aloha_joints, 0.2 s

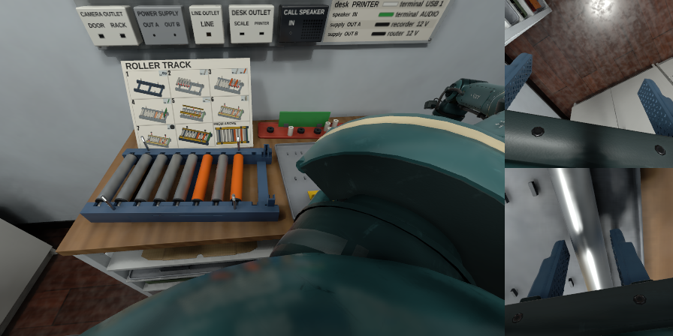R joints 82 118 -108 45 -69 75 -32, -28 -801 34, 0 0 -100, -71 -71 0, 43. L joints -25 131 31 98 126 -84 26, 433 341 257, 0 0 -100, 0 100 0, 110. Torso joints 325. Base. Head -50 45. Camera 82 -62 455, 46 -53 -71, -76 -65 0
[-0.443, 2.285, 0.535, 1.705, 2.199, -1.469, 0.447, 1.00, 1.432, 2.058, -1.890, 0.781, -1.203, 1.311, -0.550, 0.39, 0.325, 0.000, 0.000, 0.000, -0.864, 0.792]

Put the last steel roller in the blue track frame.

[-0.443, 2.285, 0.535, 1.705, 2.198, -1.469, 0.447, 1.00, 1.456, 2.051, -1.927, 0.775, -1.197, 1.293, -0.553, 0.39, 0.325, 0.000, 0.000, 0.000, -0.863, 0.791]
